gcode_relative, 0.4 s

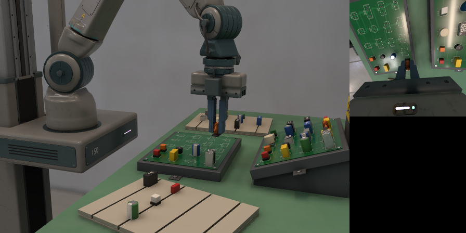R 517 -124 100, 0 0 -100, 100 -9 0, 11. Camera 699 -937 327, -32 92 -24, 94 33 1

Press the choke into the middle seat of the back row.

G91 G1 X-4.6 Y44.2 Z-9.8 A0.2 B0.0 C4.2 S0.0
